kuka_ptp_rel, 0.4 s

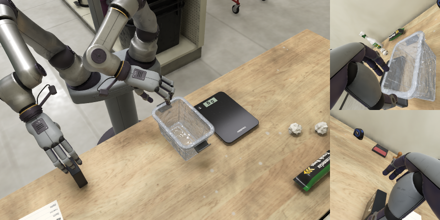R joints -1 17 98 0 19 -16, 581 -281 141, 17 18 -97, 97 17 20, 92, tips 16 -3 137, 28 106 138, 6 106 138, -17 107 134. L joints -45 46 83 -64 94 106, 532 49 173, -1 37 -93, -66 -70 -27, 53, tips 16 -17 136, 26 -86 138, 6 -86 137, -15 -88 134. Camera 1146 -176 870, -61 24 -75, 42 91 -5

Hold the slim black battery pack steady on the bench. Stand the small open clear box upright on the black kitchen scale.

R: PTP_REL {A1 2.99, A2 2.62, A3 -3.33, A4 8.26, A5 0.58, A6 -9.91}
R: GRIP(92.5)
L: PTP_REL {A1 0.10, A2 5.51, A3 -6.13, A4 -0.46, A5 3.11, A6 0.75}
L: GRIP(53.5)
